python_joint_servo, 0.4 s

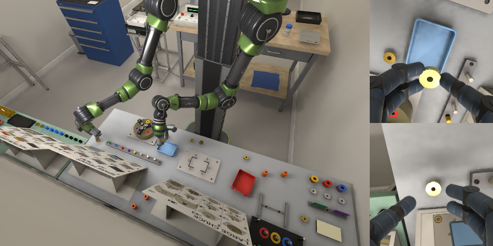R joints 18 26 66 -37 -76 -112, 611 -460 917, 0 0 -100, -14 99 0, 36, tips 0 -27 145, 12 26 146, -12 26 146. L joints -43 7 102 -35 -87 -124, 457 -41 968, 1 1 -100, 95 32 1, 16, tips 0 17 144, 12 -17 146, -12 -15 146. Torso joints 741. Base. Camera 798 337 1808, -48 -32 -81, -50 86 -4
right.servo_j([0.313, 0.462, 1.151, -0.643, -1.319, -1.949])
right.gripper.move(0.036)
right.move_thumb(0.000, -0.027, 0.145)
right.move_index(0.012, 0.026, 0.146)
right.move_middle(-0.012, 0.026, 0.146)
left.servo_j([-0.749, 0.118, 1.786, -0.609, -1.527, -2.162])
left.gripper.move(0.016)
left.move_thumb(0.000, 0.017, 0.144)
left.move_index(0.012, -0.017, 0.146)
left.move_middle(-0.012, -0.015, 0.146)
torso.move(0.741)
base.move(0.000, 0.000, 0.000)

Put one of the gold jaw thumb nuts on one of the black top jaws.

right.move_index(0.012, 0.025, 0.146)
left.servo_j([-0.949, 0.209, 1.664, -0.598, -1.501, -2.150])
left.gripper.move(0.001)
left.move_thumb(0.000, 0.009, 0.141)
left.move_index(0.012, -0.009, 0.143)
left.move_middle(-0.012, -0.008, 0.143)
